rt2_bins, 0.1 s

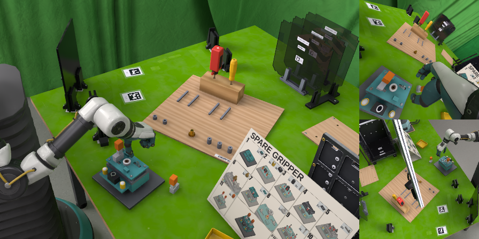R 455 -300 185, 1 0 -100, 91 42 1, 48, tips 15 15 124, 24 78 125, 6 79 125, -10 40 67, -21 39 60. Base. Camera 209 -1162 1088, 31 69 -66, 92 -38 3

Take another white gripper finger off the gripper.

0 118 137 130 128 128 128 127 128 128 128 128 128 128 128 128 128 128 128 128 128 128 128 128 128 128
